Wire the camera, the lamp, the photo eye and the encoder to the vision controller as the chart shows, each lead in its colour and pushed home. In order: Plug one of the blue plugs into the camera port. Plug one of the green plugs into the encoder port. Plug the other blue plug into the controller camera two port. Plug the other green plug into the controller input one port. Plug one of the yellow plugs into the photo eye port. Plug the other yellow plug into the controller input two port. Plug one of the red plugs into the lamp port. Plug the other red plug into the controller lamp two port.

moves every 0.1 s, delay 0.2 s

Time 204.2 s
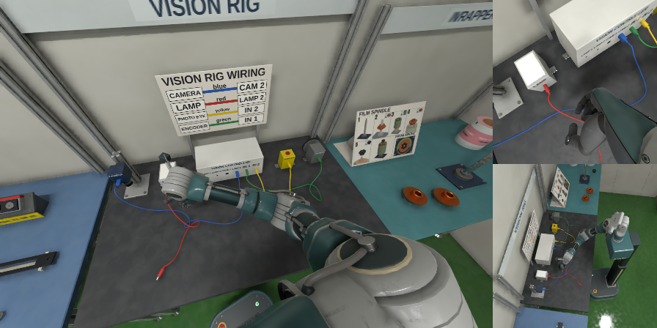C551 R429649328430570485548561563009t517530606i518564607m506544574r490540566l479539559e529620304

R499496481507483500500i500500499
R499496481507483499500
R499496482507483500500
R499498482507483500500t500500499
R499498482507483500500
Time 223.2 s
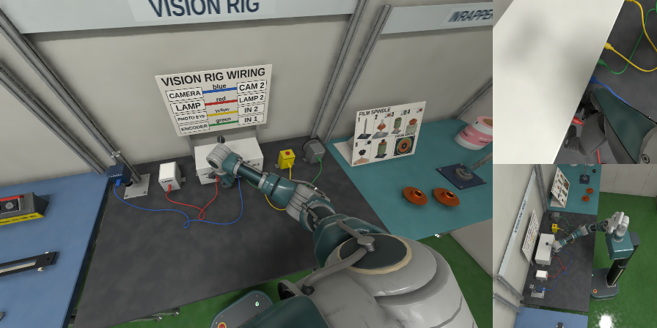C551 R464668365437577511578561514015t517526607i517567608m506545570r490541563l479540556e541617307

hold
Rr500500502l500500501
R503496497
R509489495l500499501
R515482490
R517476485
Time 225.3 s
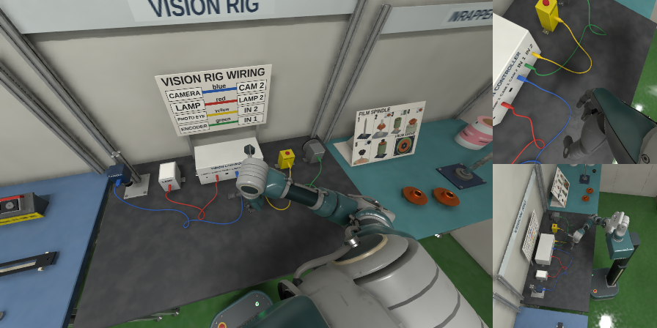C551 R492641323437577511578561514042t515508617i515587620m506544574r490541566l478539559e576612294

Rt498485504i501513503
Rt500486500i501511500
R499499499t501491499i500508498
Rt501496499
hold
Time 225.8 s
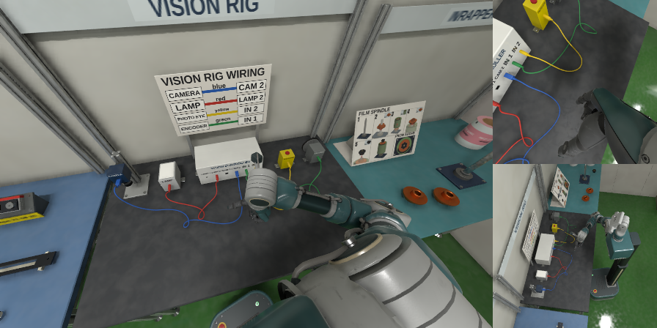C551 R496640316437577511578561514065t514492624i515601625m506544574r490541566l478539559e581610292

hold
Rt500499500
hold
hold
hold
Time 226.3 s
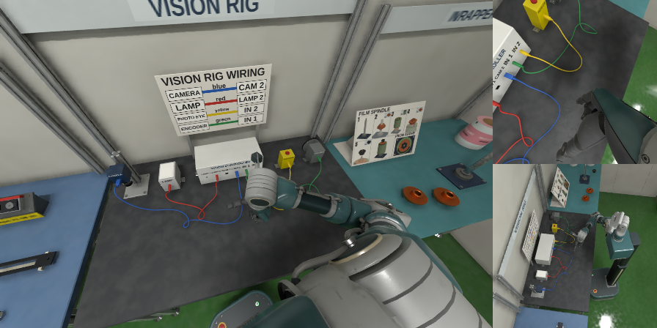C551 R496640316437577511578561514069t515488623i515601625m506544574r490541566l478539559e581610292

hold
hold
hold
hold
hold
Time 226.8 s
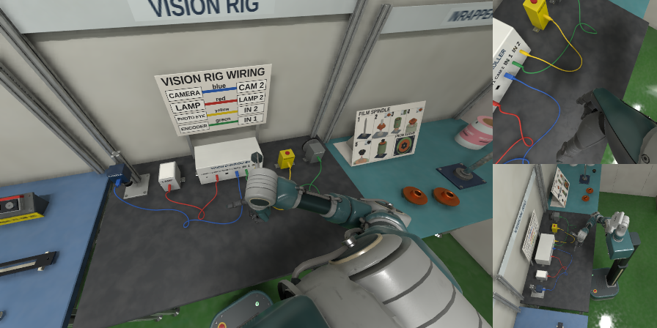C551 R496640316437577511578561514070t515488623i515601625m506544574r490541566l478539559e581610292

done
